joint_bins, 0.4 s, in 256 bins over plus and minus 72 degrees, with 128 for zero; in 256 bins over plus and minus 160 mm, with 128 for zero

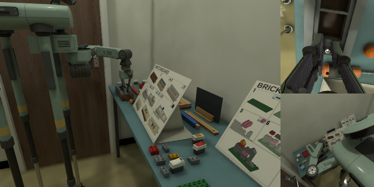R joints -92 101 83 141 78 86 33, 509 106 828, 0 0 -100, 99 13 0, 13. Torso joints 601. Base. Camera 255 -994 1184, 29 90 -32, 95 -31 -1

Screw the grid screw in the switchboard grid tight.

130 121 126 127 130 134 200 0 128 128 128 128
